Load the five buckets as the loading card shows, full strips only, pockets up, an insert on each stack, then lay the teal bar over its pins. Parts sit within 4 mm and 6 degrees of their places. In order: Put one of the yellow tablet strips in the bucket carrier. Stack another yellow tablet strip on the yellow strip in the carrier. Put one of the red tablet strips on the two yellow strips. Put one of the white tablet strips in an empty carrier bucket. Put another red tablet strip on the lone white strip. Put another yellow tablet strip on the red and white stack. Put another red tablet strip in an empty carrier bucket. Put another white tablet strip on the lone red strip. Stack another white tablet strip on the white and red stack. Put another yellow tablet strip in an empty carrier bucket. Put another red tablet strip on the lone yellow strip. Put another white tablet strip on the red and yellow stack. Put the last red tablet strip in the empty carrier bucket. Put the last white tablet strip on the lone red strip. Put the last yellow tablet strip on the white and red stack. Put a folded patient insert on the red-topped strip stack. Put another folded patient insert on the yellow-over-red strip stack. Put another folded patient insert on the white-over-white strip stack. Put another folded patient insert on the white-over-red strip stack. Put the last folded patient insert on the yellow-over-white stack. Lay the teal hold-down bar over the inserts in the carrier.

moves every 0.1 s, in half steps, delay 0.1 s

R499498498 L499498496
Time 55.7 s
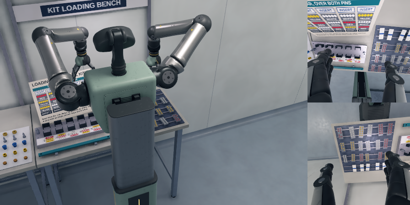C537 R503744644500600500407500463126t500425645i523574647m500574647r477574647e565646611 L393746646500600500593500537126t500576645i523426647m500426647r477426647e366650579

R499492498 L499494496
R499478496e495480503 L499480498e503484503
R499462496e495464503 L499462498e503466505
R499452496e495454503 L499450496e503458503
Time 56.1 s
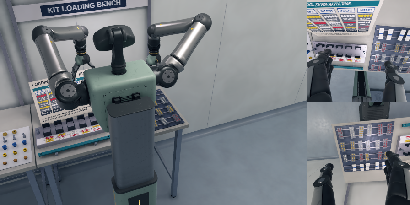C537 R503739644500600500407500463126t500425645i523574647m500574647r477574647e565641611 L393742647500600500593500537126t500576645i523426647m500426647r477426647e367646578

R499450496e496456501 L499450496e503458503
R499454496e495458503 L499454496e503460503
R499460498e494460505 L499460496e503464505
R499470498e493462508 L499470498e500468506
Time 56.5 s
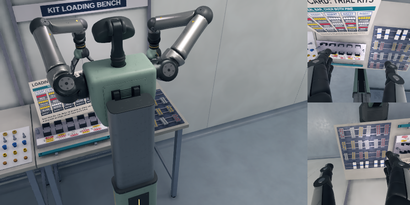C537 R503729644500600500407500463126t500425645i523574647m500574647r477574647e565632610 L393731646500600500593500537126t500576645i523426647m500426647r477426647e367637578

R499486498
hold
hold
hold
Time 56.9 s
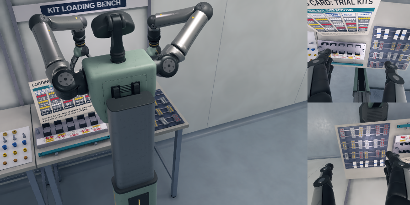C537 R503728644500600500407500463126t500425645i523574647m500574647r477574647e565630611 L393730647500600500593500537126t500576645i523426647m500426647r477426647e367635579

hold
B500500499
B501499494
B502497486
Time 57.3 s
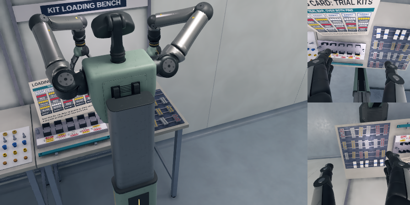C537 R504728644500600500407500464126t500425645i523574647m500574647r477574647e566630610 L394730647500600500593500536126t500576645i523426647m500426647r477426647e367635580

B503494476
B505491466
B506490457
B507488449
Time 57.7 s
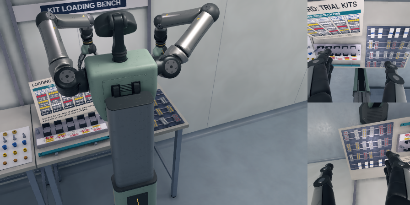C537 R518728643500600500404500473126t500425645i523574647m500574647r477574647e577629603 L409730657500600500596500527126t500576645i523426647m500426647r477426647e376635592

B508486441
B509484436
B509483430
B509482425
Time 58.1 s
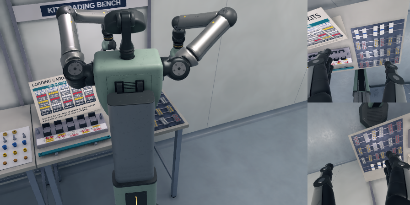C537 R546728636500600500400500493126t500425645i523574647m500574647r477574647e596630586 L442730671500600500600500507126t500576645i523426647m500426647r477426647e397635615

B509482423
B510481420
B510481422
B510481422
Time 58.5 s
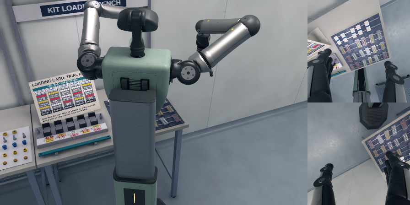C537 R579728621500600500401500517126t500425645i523574647m500574647r477574647e615630560 L487730680500600500599500483126t500576645i523426647m500426647r477426647e429634635

B510482424
B510482427
B509483430
B508485436
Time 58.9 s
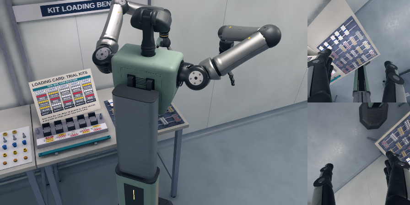C537 R605728600500600500408499538126t500425645i523574647m500574647r477574647e626630532 L528730678500600500592500462126t500576645i523426647m500426647r477426647e461634647

B508486442
B507488450
B505491460
B504492467
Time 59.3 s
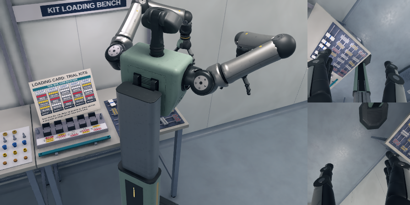C537 R620728581499600500415499552126t500425645i523574647m500574647r477574647e630629512 L556730671500600500585500447126t500576645i523426647m500426647r477426647e486634651

B503495478
B502497487
hold
hold
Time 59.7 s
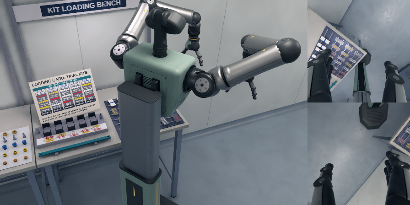C537 R623728576500600500417499556126t500425645i523574647m500574647r477574647e631629506 L564730668500600500583500444126t500576645i523426647m500426647r477426647e493635652

hold
hold
hold
hold
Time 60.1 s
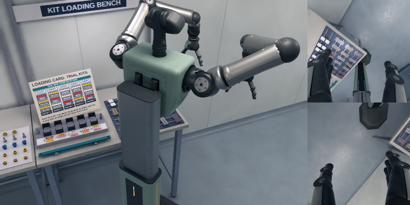C537 R623728576500600500417500556126t500425645i523574647m500574647r477574647e631630506 L564730668500600500583500444126t500576645i523426647m500426647r477426647e493635652

Li500497499r500497499
Li500488494r500488494
Li500482490r500482490
Li500481489r500481489
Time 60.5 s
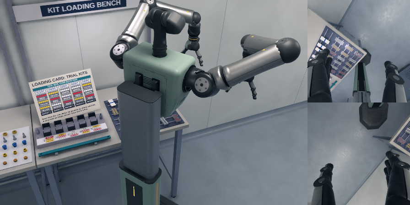C537 R623728576500600500417500556126t500425645i523574647m500574647r477574647e631629506 L564730668500600500583500444126t500576645i523416642m500426647r477416642e493635652

Li500486491r500486491
Li500490492r500490492
Li500492494r500492494
hold
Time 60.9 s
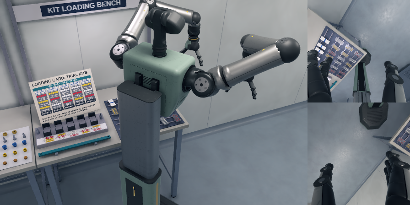C537 R623728576500600500417500556126t500425645i523574647m500574647r477574647e631630506 L564730668500600500583500444126t500576645i523400631m500426647r477400631e493635652

Lt500499500m500501500
L482504497500486500500t500495500m500505500
L466514494500470500500t500492500m500508500
L446524493500460500500t500490500m500510500
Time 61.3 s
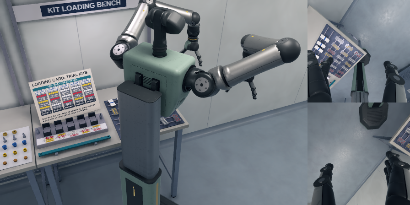C537 R623728576500600500417500556126t500425645i523574647m500574647r477574647e631630506 L561732668500600500588500453123t500571645i523398630m500431647r477398630e490636654

L429530492500454500500t500489500m500510500
L418534489500448500500t500491500m500510500
L414536487500444500500t500493500m500510500
L410538486500438500500t500494500m500511500
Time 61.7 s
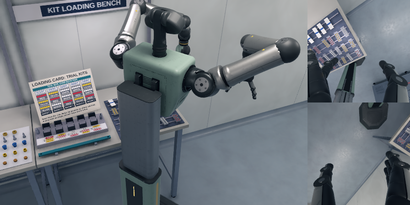C537 R623728576500600500417500556126t500425645i523574647m500574647r477574647e631630506 L544739666500600500600500491099t500560646i523398630m500444647r477398630e474641661

L413536485500436500500t500494500m500511500
L410538486500430500500t500493499m500511500e423528513
L412536489500428500500t500493499m500511500e422528509
L412538489500424500500t500492499m500512500e423534507
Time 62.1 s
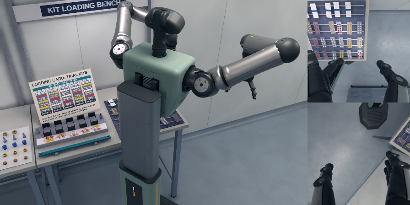C537 R623728576500600500417500556126t500425645i523574647m500574647r477574647e631630506 L525748664500600500591500542079t500553645i523398630m500457647r477398630e456647664

L412542489500422500500t500492500m500512500e424538503
L412544489498418501500t500491500m500512500e423542499
L416540488498416501500t500491500m500512500e425538493
L414536487500416500500t500491500m500512500e425536485
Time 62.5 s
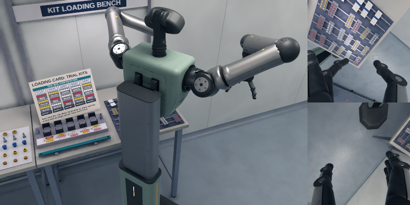C537 R623728576500600500417500556126t500425645i523574647m500574647r477574647e631630506 L506757662500600499549500587056t500544645i523398630m500471647r477398630e438656664

L410538486502414501500t500491500m500506500e419538478
L415536486500414500500t500490500m500505500e422540473
L413538485499412502500t500489500e424540469
L414538487499414502500t500488500
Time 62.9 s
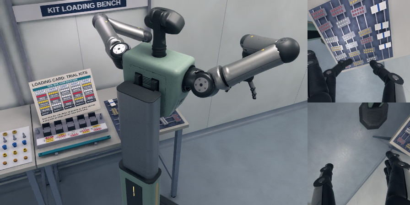C537 R623728576500600500417500556126t500425645i523574647m500574647r477574647e631630506 L487766660500600500485500599038t500534645i523398630m500478647r477398630e419665658

L416536488500416500500t500496500m500503499
L414536487500418500500t500491497i500501501m500516494r500501501
L412536487500420500500t500498500i500499499m500499500r500499499
L417538486500424500500t500495500m500496501
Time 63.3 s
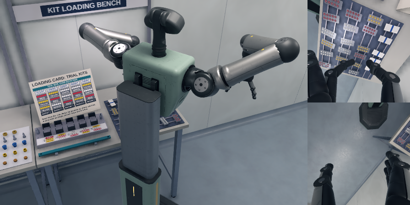C537 R623728576500600500417500556126t500425645i523574647m500574647r477574647e631630506 L468774658501600500429501570021t500525644i523399630m500487644r477399630e400676645

L421540485499426502500t500496499i500500499m500501500r500500499
L422544488501428502500t500501500i500499499m500496501r500499499
L424550488501432502500t500499501e460514445
L429554488500438500500i500496496r500496496e471498456
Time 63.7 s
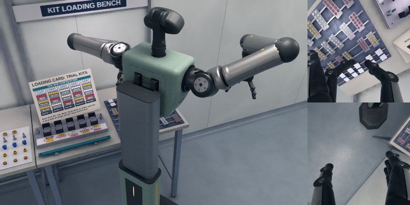C537 R623728576500600500417500556126t500425645i523574647m500574647r477574647e631629507 L450785656500600500402500522026t500524644i523400632m500481646r477400632e389682631

L431556488500442500500e476496460
L434566489500444500500t500499500e486498475
L444576492502448501500i500498498r500496496e499496498
L459576492502456501500r500496496e510496522
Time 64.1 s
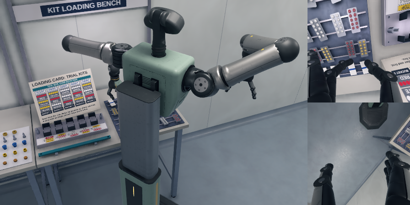C537 R623728576500600500417500556126t500425645i523574647m500574647r477574647e631629506 L436800654500600499402499479027t500523645i523400632m500479647r477400632e386681626

L476566495500462500500e518500532
L493550496500476500500
L501536498
L499518496
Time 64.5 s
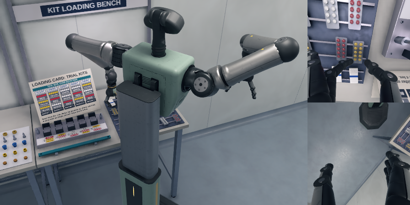C537 R623728577500600500417500556126t500425645i523574647m500574647r477574647e631629507 L433812654499600499408499461027t500523645i523401632m500479647r477400632e390682632

L499504496
hold
hold
hold
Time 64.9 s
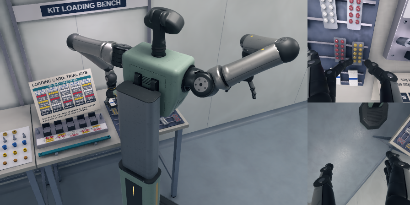C537 R623728576500600500417500556126t500425645i523574647m500574647r477574647e631629506 L433813654500600499408499461027t500523645i523401632m500479647r477400632e390682633

hold
hold
L503496497
hold
hold
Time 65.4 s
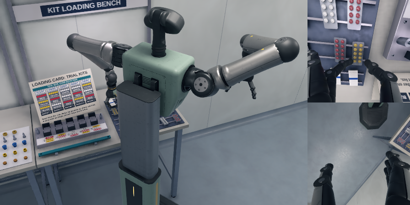C537 R623728576500600500417500556126t500425645i523574647m500574647r477574647e631629507 L433813654500600499408499461027t500523645i523401632m500479647r477400632e390682633

hold
L503514497500498500500
L506530495
L505532497
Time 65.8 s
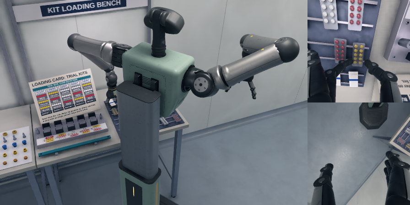C537 R623728576500600500417500556126t500425645i523574647m500574647r477574647e631629507 L434816653500600499408499460027t500523645i523401632m500479647r477400632e392684635

L504526499
L501512498
hold
L499498498
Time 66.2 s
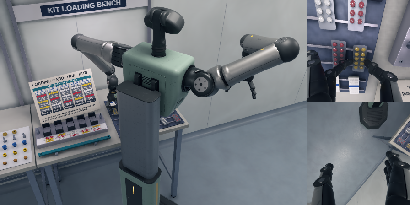C537 R623728577500600500417500556126t500425645i523574647m500574647r477574647e631629506 L434820653500600499408499461027t500523645i523401632m500479647r477400632e394685638

Lt500498500m500502500r500497497
Lt500495500m500505500
Lt500495500
Lt500495500m500505500r500497497
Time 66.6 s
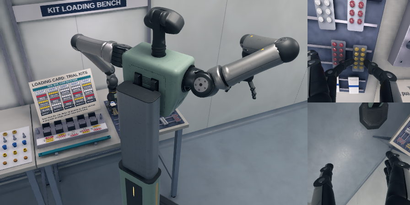C537 R623728576500600500417500556126t500425645i523574647m500574647r477574647e631629507 L434820653500600499408499461020t500520645i523401632m500482647r477401632e394685638

Lt500495500m500505500
Lt500495500m500505500
Lt500495500m500505500
Lt500495500m500505500
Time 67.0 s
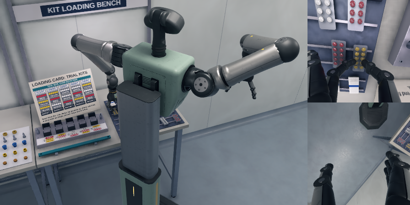C537 R623728576500600500417500556126t500425645i523574647m500574647r477574647e631629507 L434819653500600499408499461011t500515645i523401632m500487647r477401632e394685638

Lt500497499m500504498
Lt500492497i500499499m500512495r500499499
Lt500488494i500502502m500519490r500502502
L499496498t500486493i500505504m500522489r500505504
L499478498i500506504r500506504
L497458497i500506504r500506504
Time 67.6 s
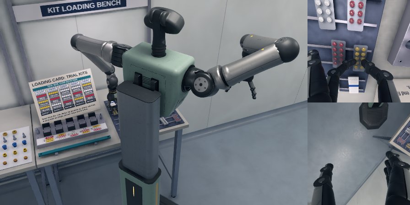C537 R623728577500600500417500556126t500425645i523574647m500574647r477574647e631629507 L434818653499600499408499460010t500515645i523406636m500487647r477406637e393684636

L481440486i500506504r500506504
L460436472501500498500i500507504r500507504
L440448462i500507504r500507504e454460416
L424460453501500498500e461458414
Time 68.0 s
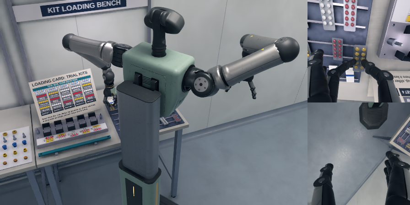C537 R623728576500600500417500556126t500425645i523574647m500574647r477574647e631629507 L426805649501600500408500460010t500515645i523414641m500487647r477414641e383677621

L417474449501502496500i500506503r500505503
L413486448
L413492450502500499500
L411496449503500497500i500504502e489466432
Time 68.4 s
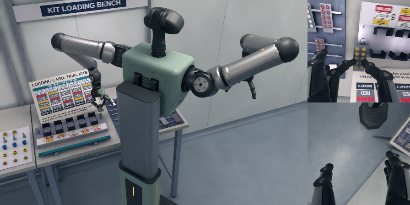C537 R623728576500600500417500556126t500425645i523574647m500574647r477574647e631629507 L407802638502600501408503461010t500515645i523419644m500487647r477419644e377668604

L407496448e492472435
L407498448501502498500e495476444
L409498448501502498500
L408498444501500496500
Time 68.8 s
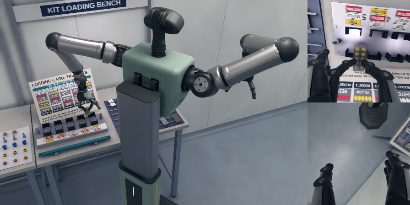C537 R623728576500600500417500556126t500425645i523574647m500574647r477574647e631629507 L386801627505600501408505462010t500515645i523422645m500487647r477419644e376663591

L414500446
L412502443502500499500
L413502448502502499500e500500473
L409500447501502498500e499506475
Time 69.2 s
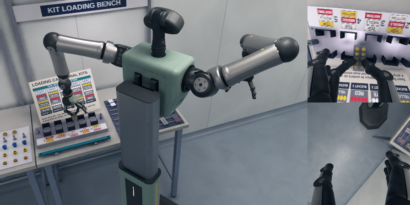C537 R623728576500600500417500556126t500425645i523574647m500574647r477574647e631629507 L367802616507600503407507463010t500515645i523422645m500487647r477419644e376661585

L409498447501500496500
L413498450
L409498447502500499500
L411500449
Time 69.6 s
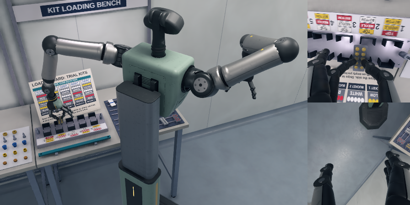C537 R623728576500600500417500556126t500425645i523574647m500574647r477574647e631630507 L346802606509600503408510463010t500515645i523422645m500487647r477419644e375664581

L416504453500502500500e496548472
L428510460500502500500e496568455
L452520471e499568462
L476526483500498500500e500560479
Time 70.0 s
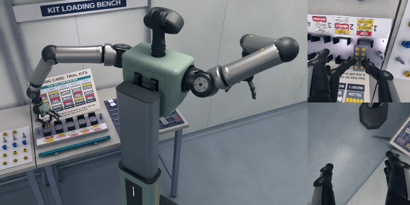C537 R623727576500600500417500556126t500425645i523574647m500574647r477574647e631629507 L331804597510599504407511464010t500515645i523422645m500487647r477419644e375676574

L493518494e500534494
Le499510498
hold
hold
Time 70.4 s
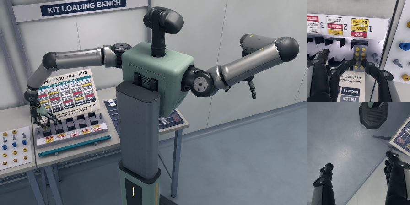C537 R623728576500600500417500556126t500425645i523574647m500574647r477574647e631629507 L330807597510599504408511463010t500515645i523422645m500487647r477419644e375681573

L504506499
L509516498
L506524500
L501526498
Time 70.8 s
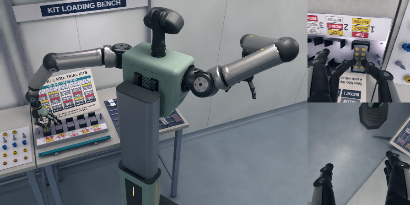C537 R623728576500600500417500556126t500425645i523574647m500574647r477574647e631629507 L331810597510599504408511463010t500515645i523422645m500487647r477419644e375684573

L501526498
L501522496
L501512496
hold
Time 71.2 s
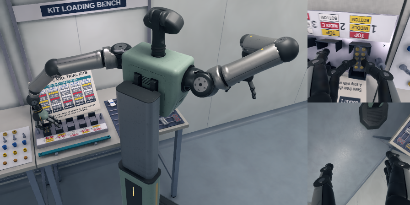C537 R623728576500600500417500556126t500425645i523574647m500574647r477574647e631629507 L331815597510599504408511463010t500515645i523422645m500487647r477419644e376691572

hold
hold
L502496501t500488495i500498499m500519491r500498499e499506496
Lt500495497i500488494m500509495r500490494e500510494
Lt500504499i500486492m500497498r500484489
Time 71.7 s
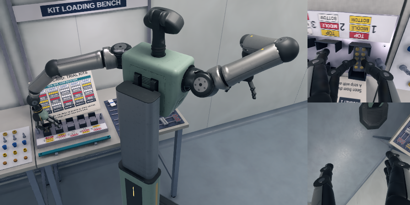C537 R623728576500600500417500556126t500425645i523574647m500574647r477574647e631629507 L331815597510599504408511463010t500515645i523421645m500487647r477418644e376692571

L501494498t500507500i500479486m500493500r500486490e502502494
L501474498t500508500m500491501r500488491e497486489
L504454499t500503500i500490492m500496501r500492493e498466479
L524444509t500503500m500497500r500494495
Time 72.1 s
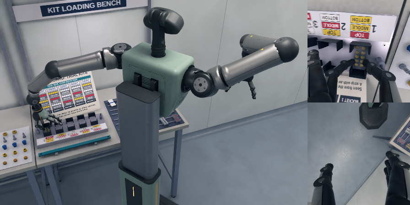C537 R623728576500600500417500556126t500425645i523574647m500574647r477574647e631629507 L331811597510599504408511463023t500521645i523400631m500481646r477402633e376688568

L549444525i500498498
L573464536
L588486542500500500500
L592496548498498501500i500497497e501474498
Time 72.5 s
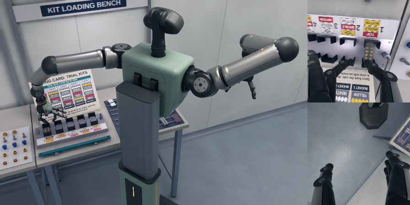C537 R623728576500600500417500556126t500425645i523574647m500574647r477574647e631629507 L343802603509599504408510463026t500522645i523399631m500479646r477397629e377680560

L594496550e493456523
L596498549499500502500e492452535
L595498546e493464546
L596498549500498500500e493476546
